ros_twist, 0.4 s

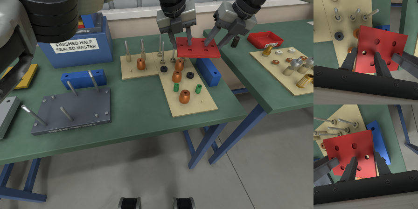R 602 -203 147, 23 31 -92, 3 -95 -31, 43. L 607 -90 148, 20 -32 -93, -10 -95 31, 43. Base. Head 0 52. Camera 114 0 417, 62 0 -79, 0 -100 0

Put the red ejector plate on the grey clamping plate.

right_twist: {linear: {x: 0.000, y: 0.003, z: 0.000}, angular: {x: 0.00, y: 0.00, z: 0.00}}
right_gripper: {position: 0.040}
left_twist: {linear: {x: 0.001, y: 0.002, z: 0.001}, angular: {x: 0.00, y: 0.00, z: 0.00}}
left_gripper: {position: 0.040}
cmd_vel: {linear: {x: -0.110, y: 0.004}, angular: {z: -0.123}}
head: {pan: 0.00, tilt: 0.00}
